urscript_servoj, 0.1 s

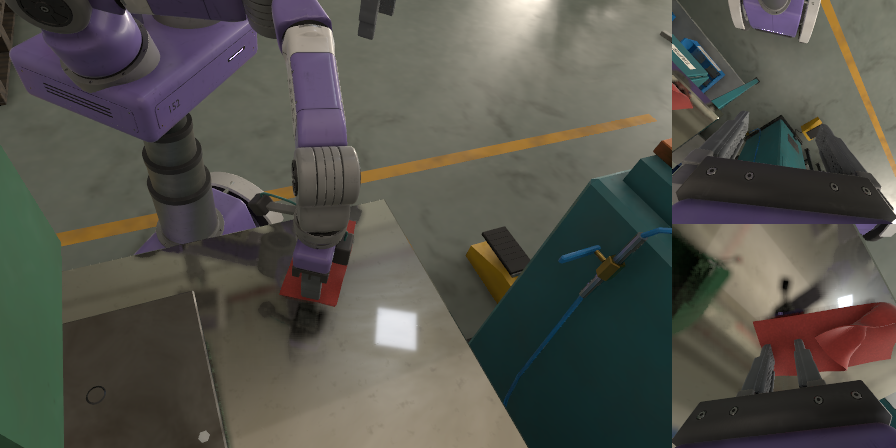R joints -25 91 -90 83 -100 -73 111, 525 -296 15, 0 -1 -100, -21 98 -1, 30. L joints -19 22 -8 106 -20 58 23, 429 135 219, 0 0 -100, 0 100 0, 94. Torso joints 271. Camera 656 -646 607, -19 61 -77, 91 41 10
servoj([-0.4300, 1.5931, -1.5783, 1.4458, -1.7385, -1.2744, 1.9390]) # right
rq_move(173) # right
servoj([-0.3315, 0.3835, -0.1392, 1.8546, -0.3462, 1.0066, 0.4010]) # left
rq_move(0) # left
set_torso([0.271])

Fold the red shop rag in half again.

servoj([-0.4377, 1.6100, -1.5818, 1.4266, -1.7323, -1.2839, 1.7970]) # right
servoj([-0.3307, 0.3858, -0.1394, 1.8548, -0.3463, 1.0043, 0.4008]) # left
set_torso([0.272])
